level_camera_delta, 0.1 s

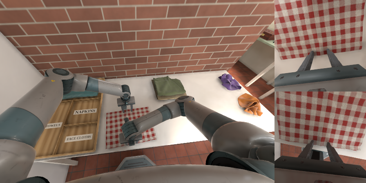R -37 761 162, 0 100 0, 98 0 18, 58. L -83 762 411, 0 100 0, -98 0 -18, 57. Base. Head -7 51. Camera 1575, 0 78 63, 100 0 0

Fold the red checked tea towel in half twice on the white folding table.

R500502500500500500499 L499504500500500500499
